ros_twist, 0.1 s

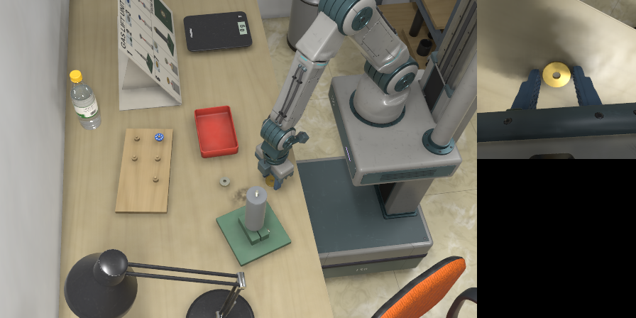R 401 181 12, 0 0 -100, -49 87 0, 41. Camera 625 968 1341, -9 -54 -83, -99 13 2

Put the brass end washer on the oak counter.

twist: {linear: {x: -0.002, y: -0.001, z: 0.051}, angular: {x: 0.02, y: -0.03, z: 0.00}}
gripper: {position: 0.041}
